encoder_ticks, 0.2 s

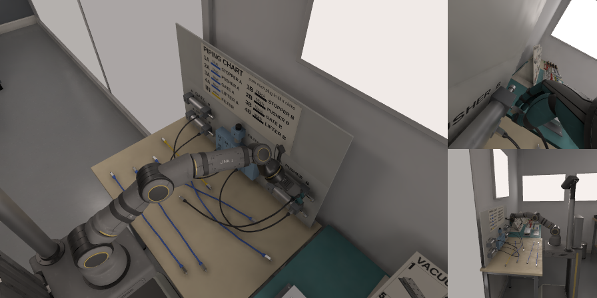R joints 8 49 -15 51 -30 56 94, 643 -259 196, 33 -9 -94, -3 -100 8, 14, tips 11 26 104, 18 51 105, 3 54 105. Torso joints 569. Base. Camera 106 -515 1058, 43 49 -75, 76 -65 1
2141,2607,1883,2631,1701,2680,3122,14,11,26,104,18,51,105,3,54,105,569,0,0,2048

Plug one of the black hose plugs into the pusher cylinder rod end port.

2198,2575,1938,2659,1774,2655,3069,17,11,24,104,18,53,105,3,55,105,569,0,0,2048
